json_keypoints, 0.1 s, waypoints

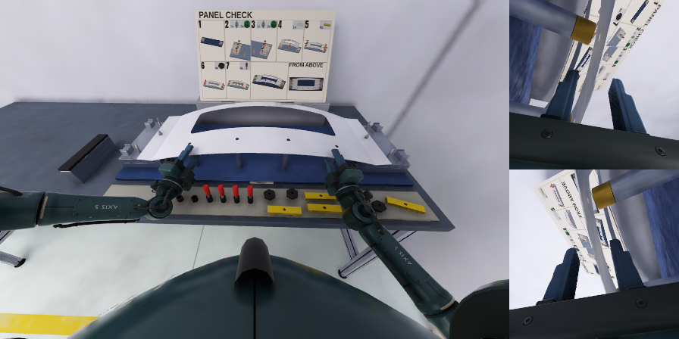R 540 -260 112, 99 5 11, 10 18 -98, 36. L 561 214 112, 96 -25 13, -8 20 98, 36. Base. Head 0 46. Camera 110 0 494, 70 0 -72, 0 -100 0
{"right": {"points": [420.6, -266.8, 99.5, 537.0, -265.3, 139.7, 542.4, -255.2, 85.1]}, "left": {"points": [446.0, 244.3, 96.1, 558.8, 220.0, 139.2, 563.5, 209.0, 84.8]}, "base": [0.0, 0.0, 0.000], "head": [0.000, 0.798]}

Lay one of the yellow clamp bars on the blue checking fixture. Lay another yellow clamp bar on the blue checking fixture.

{"right": {"points": [375.6, -281.7, 100.6, 495.0, -281.6, 131.2, 496.0, -271.5, 76.3]}, "left": {"points": [404.3, 255.5, 100.9, 516.8, 231.3, 145.0, 521.9, 220.2, 90.6]}, "base": [0.7, 0.9, 0.000], "head": [0.003, 0.793]}
